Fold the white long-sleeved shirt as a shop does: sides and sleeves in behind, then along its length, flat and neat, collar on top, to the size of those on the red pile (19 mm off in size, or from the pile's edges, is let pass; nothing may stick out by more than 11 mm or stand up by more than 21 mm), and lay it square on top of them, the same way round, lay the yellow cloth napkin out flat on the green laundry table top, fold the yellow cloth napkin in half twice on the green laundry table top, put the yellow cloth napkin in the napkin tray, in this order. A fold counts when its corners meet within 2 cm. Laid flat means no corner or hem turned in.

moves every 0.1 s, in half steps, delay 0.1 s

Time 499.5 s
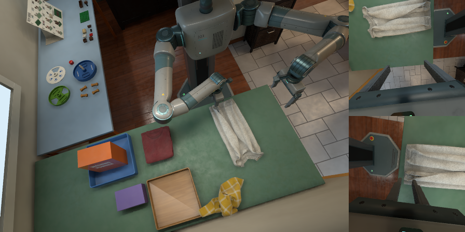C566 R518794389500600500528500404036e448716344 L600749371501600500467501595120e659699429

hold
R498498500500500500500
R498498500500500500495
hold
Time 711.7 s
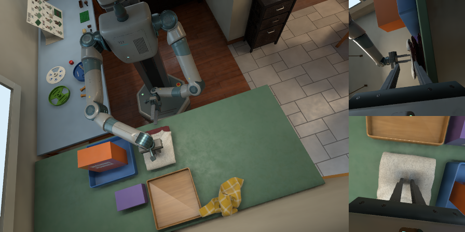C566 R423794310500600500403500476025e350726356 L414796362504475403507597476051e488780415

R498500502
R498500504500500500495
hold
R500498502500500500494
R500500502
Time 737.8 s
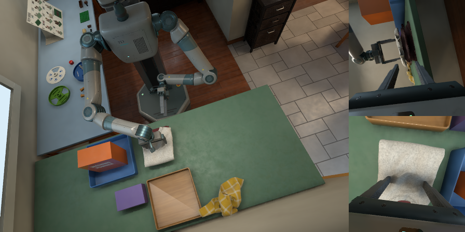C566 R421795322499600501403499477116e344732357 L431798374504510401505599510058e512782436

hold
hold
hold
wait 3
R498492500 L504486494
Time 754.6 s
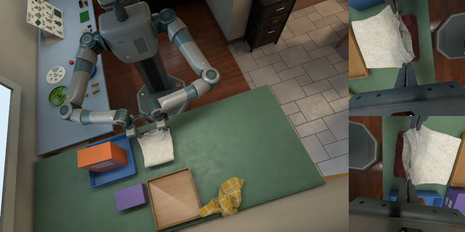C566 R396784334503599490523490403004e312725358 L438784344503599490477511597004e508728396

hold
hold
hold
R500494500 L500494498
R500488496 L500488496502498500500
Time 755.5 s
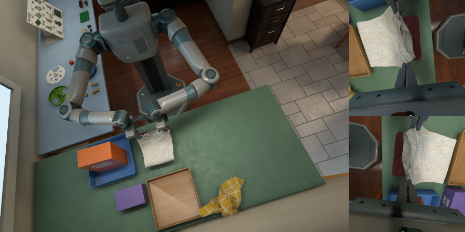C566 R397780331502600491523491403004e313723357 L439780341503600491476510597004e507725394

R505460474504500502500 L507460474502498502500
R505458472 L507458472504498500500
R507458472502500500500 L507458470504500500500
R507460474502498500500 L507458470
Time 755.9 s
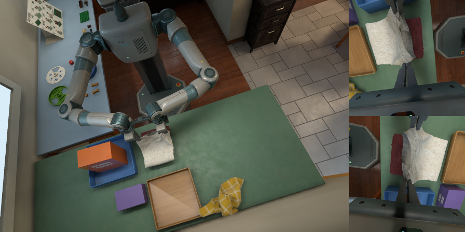C566 R398774326502600494523493403004e317719356 L440774336502600493476507597004e505721393

R509460472 L507460472502500502500
R509462470502500500500 L507460472
R509464470504500502500 L507460472504498502500
R509462468 L507462472504500500500
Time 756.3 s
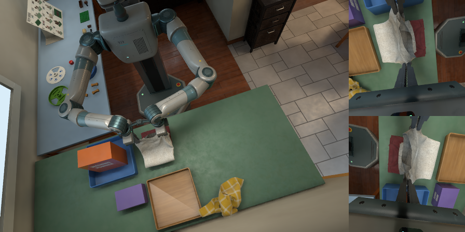C566 R400767321502600495524495403004e320715355 L441767331501600495476505597004e502716391

R509464468502500502500 L507462470504500500500
R509466466502500500500 L507462468e475456485
R511464466502500500500 L507464466502500500500e476448487
R511464466504500500500 L509466464502500500500
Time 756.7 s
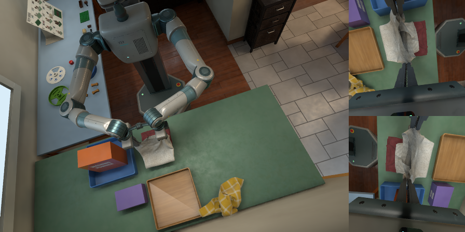C566 R401761315501600497524497403004e326711354 L443761325500600498476502597004e498711388

R511464466 L509466464
R511464464502500502500 L511466462502500502500
R509466464 L509466462502500500500
R507466462 L509466462
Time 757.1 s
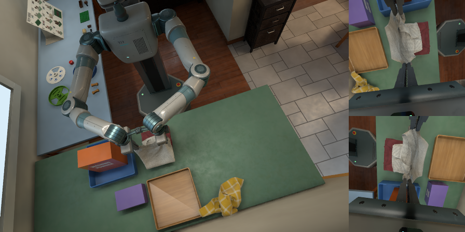C566 R403755308500600500524500403004e332706354 L444755318500600499476501597004e494704386

R505466462 L510468460
R506466460 L512468458
R508468460 L512472458
R508472458 L514476458
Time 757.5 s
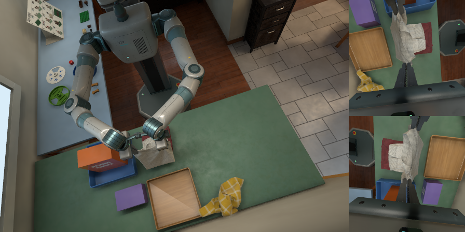C566 R405750301500600500524500403004e340701354 L446750311500600501476499597004e486699384

R510482460 L512480456
R508488460 L512486456
R508494460 L512492458
R507496462 L512494460
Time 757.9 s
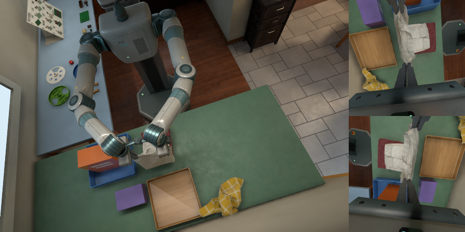C566 R406746293500600500524500403004e349697354 L448746303500600501476499597004e476695382

R507498468 L509498470
R505496478498500500500 L507498484e386482496
R502496488 L504498496e414490499
hold
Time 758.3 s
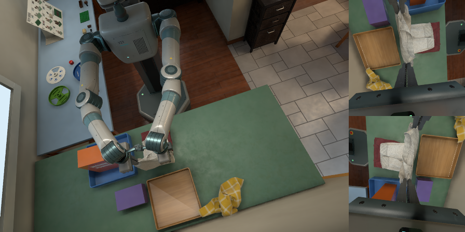C566 R408746287500600500524500403004e360694357 L450746296499600501476499597004e459691380

hold
hold
hold
hold
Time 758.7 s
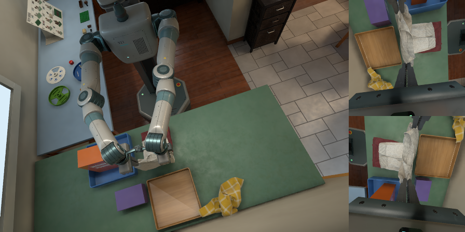C566 R408746286500600500524500403004e362694357 L450746295500600500476500597004e453690380

hold
R498500508
R498500510
R498500512
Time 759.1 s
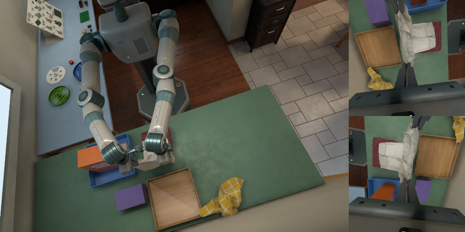C566 R408746286500600500524500403004e362694357 L450746295500600500476500597004e453690380

R498498512
hold
hold
hold
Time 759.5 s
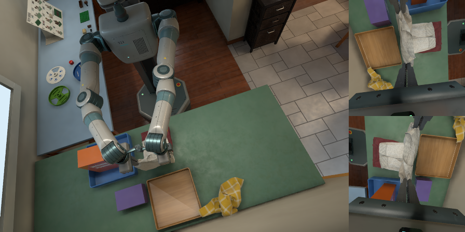C566 R408746286500600500524500403004e360694357 L450746295500600500476500597004e453690380

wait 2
R500502504 L502504512498500500500e542514498
R502508500498500500500 L503512516496500500500
R504520496494500498500 L505524518494500500500
R506530494492500498500 L503534516492500502500
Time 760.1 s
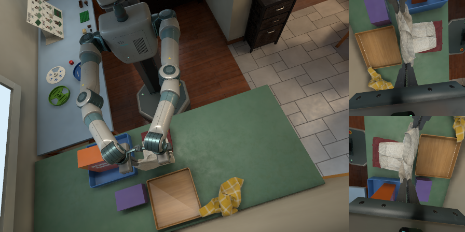C566 R408747286500600499524499403004e360695357 L450747295502600498476502597004e460692380

R504536494490500498500e478524495 L502538512490500500500
R502538496488500498500 L502542510488500500500
R502542498488500496500 L502544508488500498500
R502544498488500496500 L502546506488500500500
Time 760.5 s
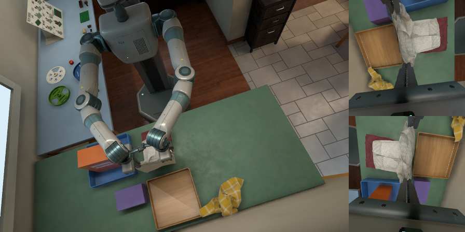C566 R409754284501600493524493403004e355698355 L451754297502600492476508597004e477699382

R502544500488500496500 L500544504488500498500
R500544502488500498500 L502544502488500498500
R498538506486500497500 L498536506486500497500e534526509
R495530514486500495500 L495530514486500497500
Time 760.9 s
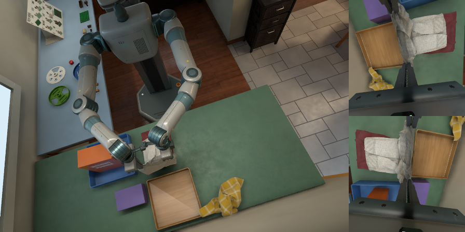C566 R409762283503599486523485404004e347705354 L451762297504599485476516596004e485705383

R491524526486500495500 L491522526486500497500
R489520538486500495500 L487518536486500497500
R488518542486500495500 L486516542486500497500
R488516542484500495500 L486514542484500497500
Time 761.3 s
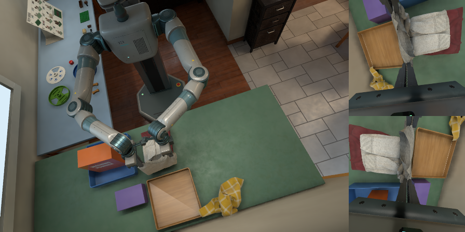C566 R408766288505597477523476406004e336710353 L449767301506597476476525594004e493708386

R488514542484500495500 L488512540484500497500
R488514542484500495500 L490512540484500497500
R488512540484500495500 L490512540484500497500
R488512540484500495500 L490514540484500495500
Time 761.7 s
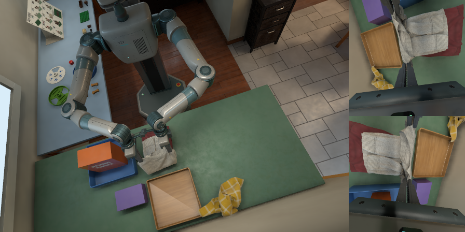C566 R406769294508594467522466409004e325714354 L448769307508594466477534591004e501712390

R490512540484500495500 L489514538484500495500
R491510538484500497500e462512509 L487514536484500495500
R489512536484500497500 L487514534484500497500
R491516536484498497500 L489516534484500497500
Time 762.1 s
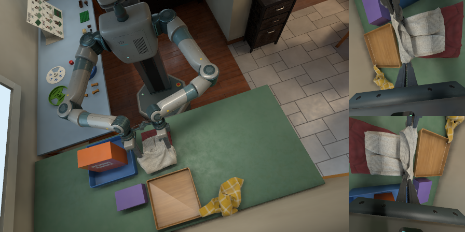C566 R404771301510590458521456412004e317717356 L445772313510590457478544587004e506715393

R491518534484500495500 L489518534484500495500e516516511
R491518534484500495500 L491518534482500495500
R491520532484500495500 L493520532482500495500
R493524534484500495500 L493522532484500495500
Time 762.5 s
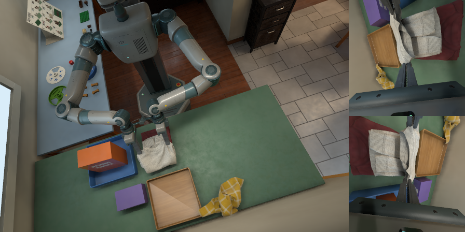C566 R402775306512585449520448417004e311720358 L444775319513585448479553582004e509717395

R495528536482500495500 L493526530484500495500
R493526534482500497500 L491528530484500495500
R491528534482500497500 L491530530482500497500
R489526530482500495500 L493530530482500497500
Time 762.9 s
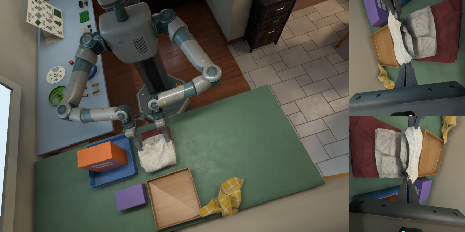C566 R401780312514579441518439423004e307726360 L442780324515579440481562576004e511722396

R489530530484500495500 L495530530482500495500
R491528528484500495500 L493528530484500495500
R495528528484500497500 L493528528484500495500
R495526526484500497500 L495526526486500495500
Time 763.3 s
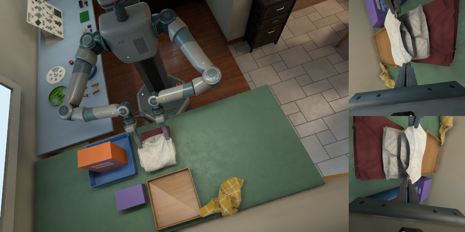C566 R399785317516573433517431429004e303732362 L441786329516572432482570570004e511728398

R497522520488500498500 L495522520488500498500
R497514514492500498500 L497516514492500498500
L498508510
R500502504498500500500
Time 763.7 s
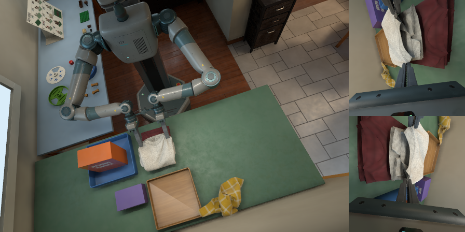C566 R398789320517568428516426434004e302737364 L440790332518567428483574565004e511733399

R500500502 L500498502498500500500
L500498502
hold
hold
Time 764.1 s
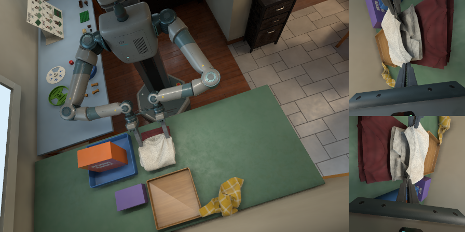C566 R398789320517567428516426434004e302738364 L440790332518567427484575564004e510734399

hold
hold
R502498498
hold
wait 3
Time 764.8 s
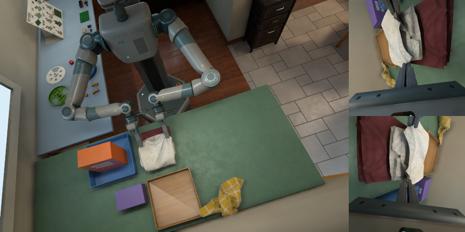C566 R399789319517567428516426434004e302738364 L440790332518567427484575564004e510734399

R500492500 L500492500502500502500
R500486498502500500500 L500486496504500502500
R500476494508502498500 L500474490506498504500
R500466490512502498500 L501466484510498506500e502468492
R503460486514502497500e500460490 L499460482512498508500
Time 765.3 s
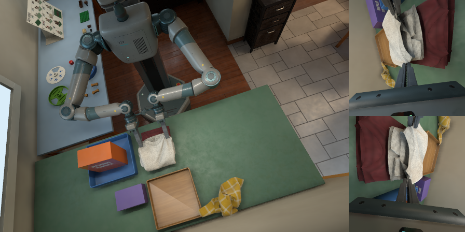C566 R399788319517569429515427433004e302736364 L440788331517568429482573566004e511733399

R503460486514502497500 L499458480514498511500
R503460486514502497500 L499456480512498510500
R503460486516502497500 L501458480514498511500
R505458484516502497500 L501456478514498511500
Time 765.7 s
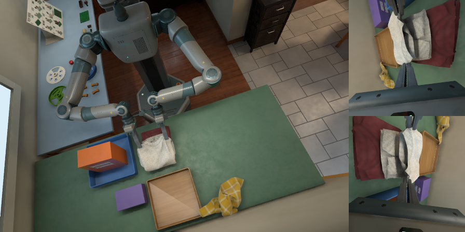C566 R399781316518574435513433427004e302730362 L440781327514574435478567571004e511726397

R507456484518502497500 L501456478514496511500
R507454484520504497500 L501456480516496513500
R507452482520506497500 L501454480515496515500
R509452484520506495500 L499454482515494515500
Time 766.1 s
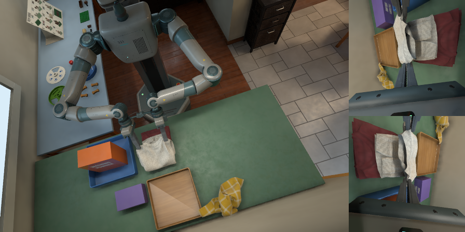C566 R400774313518581444511441420004e303724360 L440774323510581442472559576004e511721396

R513452484520506495500 L499454484515494515500
R513454486520504495500 L499454482515494515500
R511456484522504495500 L501456482517496515500
R509458484522504495500 L501458480517496515500
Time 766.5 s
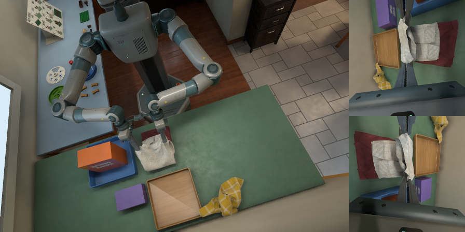C566 R402766309519586453506452413004e306718359 L440767320505587450465548580004e511716395

R511456480520506495500 L501458480515494515500
R513458478520508495500 L501458478515494515500
R513458474520508495500 L501458476515492515500
R513458472520508495500 L503458472518492513500
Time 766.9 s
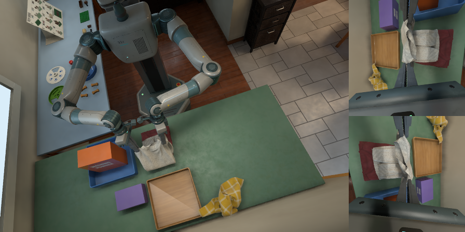C566 R403759306520591465502463407004e311714357 L440760316498591459459536583004e508712394

R511458472520508495500 L503458472518490513500
R511460472520510495500 L503460470516490513500
R511460472520510497500 L503462470516490513500
R515464473520510497500 L503462468516490513500
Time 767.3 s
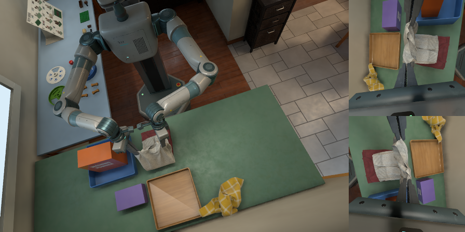C566 R405753300522595476497476403004e317709355 L441753310493595469452523584004e504708391

R515466469520510497500 L503464468516490513500
R515472467518510497500 L503470466514492513500
R513476464516508499500 L503476464512492510500
R513482464512506498500 L506482460512494506500
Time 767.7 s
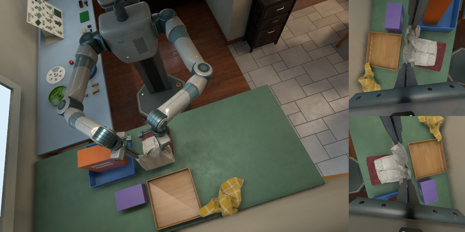C566 R408747294522597487491489401004e328705354 L441747304486597478446511583004e496704387

R513484464510506500500 L503488462510494504500
R511490472508504500500 L505492468508496504500
R509492482 L505494478
R504494492502502500500
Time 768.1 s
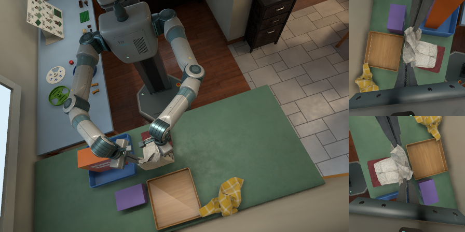C566 R410745288523597494487497401004e339701354 L442745297483597485443503582004e486700384

hold
L500498502500498500500
hold
hold
